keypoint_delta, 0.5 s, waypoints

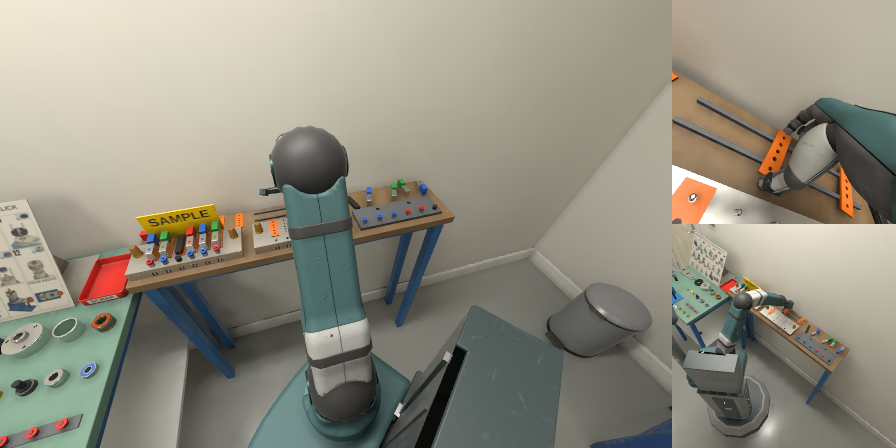R -160 583 685, -10 99 -1, -12 0 99, 46, tips 15 5 124, 15 88 125, 6 44 70. Base. Head -53 44. Camera 600, 0 69 72, 100 0 0

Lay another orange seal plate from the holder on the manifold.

R498463488501500516503499487t501508500i500493500m500500495 B500500500
